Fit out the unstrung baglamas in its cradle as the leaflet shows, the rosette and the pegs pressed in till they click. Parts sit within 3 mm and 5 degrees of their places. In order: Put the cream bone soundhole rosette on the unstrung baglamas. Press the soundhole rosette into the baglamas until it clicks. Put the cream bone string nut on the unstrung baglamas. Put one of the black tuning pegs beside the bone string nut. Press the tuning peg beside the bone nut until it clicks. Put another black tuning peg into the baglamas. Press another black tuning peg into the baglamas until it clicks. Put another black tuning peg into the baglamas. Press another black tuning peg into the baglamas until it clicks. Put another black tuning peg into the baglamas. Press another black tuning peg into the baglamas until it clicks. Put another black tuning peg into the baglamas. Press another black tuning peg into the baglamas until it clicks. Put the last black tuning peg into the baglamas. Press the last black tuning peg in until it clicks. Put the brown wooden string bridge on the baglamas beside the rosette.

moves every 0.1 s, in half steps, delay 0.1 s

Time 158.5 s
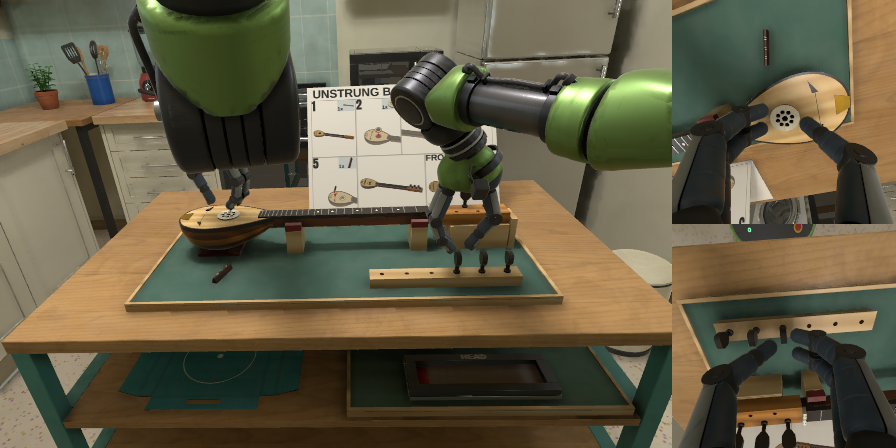C526 R545581397496600500400496500015t500484645i512516646m488516646e578516325 L445571427500600500407500538034t500526645i512475646m488475647e480515336

R502520498
hold
hold
R502500498
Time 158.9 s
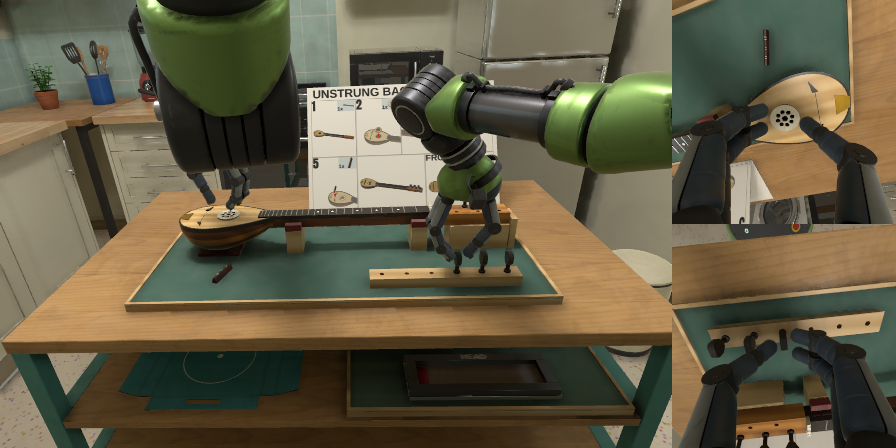C526 R545584397495600500400495502015t500484645i512516646m488516646e578515325 L445571427500600500407500538034t500526645i512475646m488475647e480515336

R502500498
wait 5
R502498498
hold
hold
R504502499
R505506497
R505510497
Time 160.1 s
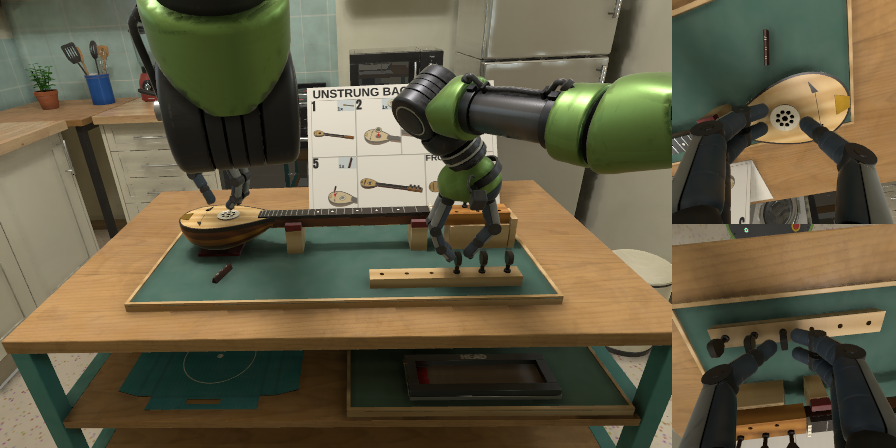C526 R545584397495600500400495502015t500484645i512516646m488516646e578515325 L445571427500600500407500538034t500526645i512475646m488475647e480515336

R503510496
hold
hold
hold
